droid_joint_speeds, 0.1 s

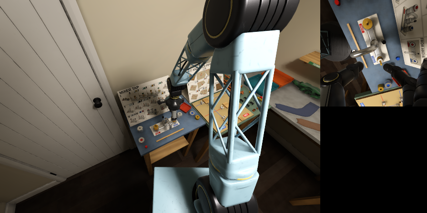R joints -12 25 3 126 -2 28 10, 556 129 171, 0 1 -100, 99 10 1, 50, tips 0 -38 176, 30 122 159, 0 35 178, -30 120 162. Torso joints 580. Base. Camera 17 204 907, 64 1 -77, 1 -100 0

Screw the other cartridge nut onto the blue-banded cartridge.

[0.57, 0.23, 0.05, -0.09, 0.07, -0.17, -0.51, 0.68, 0.000, 0.000, 0.000, 0.000, 0.029, -0.025, 0.000, 0.000, 0.000, 0.000, 0.000, 0.000, 0.000, 0.000, 0.000, 0.00]
